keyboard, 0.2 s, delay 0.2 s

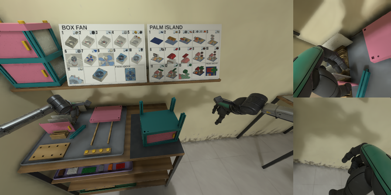R 388 433 381, -7 100 2, 29 0 96, 44, tips 15 6 125, 15 87 125, 6 43 75, -10 40 66, -21 39 60. L -428 470 410, -19 98 -4, 40 4 -92, 29, tips 15 -25 124, 23 -69 125, 6 -69 125, -10 -40 66, -21 -39 59. Base. Head -6 36. Camera 1425, 0 61 79, 100 0 0

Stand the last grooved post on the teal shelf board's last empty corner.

L> d1 f10 w4 k1 q8 j1
